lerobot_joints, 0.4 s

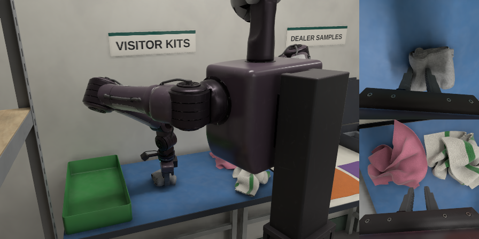R joints 110 55 -122 119 -72 3 78, 408 -240 131, 0 0 -100, -95 30 0, 22. L joints 92 26 -122 104 -49 -18 49, 459 67 22, 24 -11 -96, 87 -41 27, 26. Torso joints 749. Base. Camera -468 620 628, 79 -54 -30, -57 -82 -3
{"right_j1.pos": 110.2, "right_j2.pos": 55.4, "right_j3.pos": -121.5, "right_j4.pos": 118.8, "right_j5.pos": -71.6, "right_j6.pos": 2.8, "right_j7.pos": 78.3, "right_grip.pos": 20, "left_j1.pos": 91.6, "left_j2.pos": 26.0, "left_j3.pos": -122.4, "left_j4.pos": 104.3, "left_j5.pos": -48.7, "left_j6.pos": -18.1, "left_j7.pos": 49.1, "left_grip.pos": 24, "t1.pos": 749.3, "forward.pos": 0.0, "left.pos": 0.0, "turn_left.pos": 0.0}

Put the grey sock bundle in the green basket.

{"right_j1.pos": 110.2, "right_j2.pos": 55.3, "right_j3.pos": -121.5, "right_j4.pos": 118.6, "right_j5.pos": -71.6, "right_j6.pos": 2.9, "right_j7.pos": 78.2, "right_grip.pos": 20, "left_j1.pos": 91.2, "left_j2.pos": 25.2, "left_j3.pos": -122.2, "left_j4.pos": 102.5, "left_j5.pos": -48.7, "left_j6.pos": -17.1, "left_j7.pos": 48.6, "left_grip.pos": 14, "t1.pos": 748.9, "forward.pos": 0.1, "left.pos": -0.1, "turn_left.pos": 0.0}
